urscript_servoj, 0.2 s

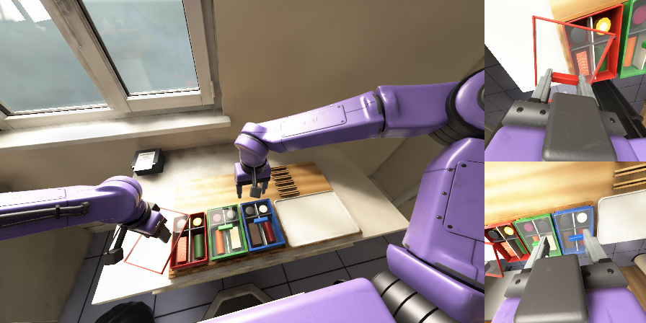R joints 141 30 48 119 105 74 -136, 407 -104 183, 0 0 -100, 0 -100 0, 68. L joints 154 44 27 139 -46 -66 54, 345 194 138, 0 -1 -100, -44 -90 1, 49. Torso joints 720. Base. Camera 128 -16 635, 67 -14 -73, -21 -98 0
servoj([2.4588, 0.5161, 0.8376, 2.0788, 1.8284, 1.2991, -2.3807]) # right
rq_move(71) # right
servoj([2.6965, 0.7650, 0.4774, 2.4177, -0.8045, -1.1468, 0.9404]) # left
rq_move(122) # left
set_torso([0.720])
set_base([0.000, 0.000, 0.0000])

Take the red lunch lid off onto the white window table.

servoj([2.4911, 0.5808, 0.7981, 2.2335, 1.7826, 1.2365, -2.2813]) # right
servoj([2.7676, 1.0262, 0.3516, 2.4397, -0.8969, -1.3524, 0.4677]) # left
rq_move(149) # left
set_base([0.000, 0.000, -0.0006])
